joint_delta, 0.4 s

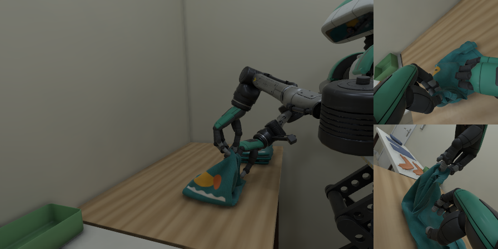R joints 66 33 -90 116 3 -40 66, 442 117 873, 32 36 -87, 59 65 48, 33, tips 15 23 124, 21 71 125, 4 71 125, -13 71 122, -28 73 109. L joints 72 62 -60 127 61 -89 60, 444 186 969, -17 -1 -99, -99 -2 17, 1, tips 15 -40 123, 21 -56 125, 4 -57 124, -13 -53 122, -28 -55 109. Torso joints 246. Base. Camera 287 871 1160, 40 -90 -15, -92 -40 -6

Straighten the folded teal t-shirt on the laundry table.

R447474512469419504524501t500500500i500500500m500500500l500499500 L500500500500500500500499t502484493i499510496m500503499r500500500l500500500 B500500500
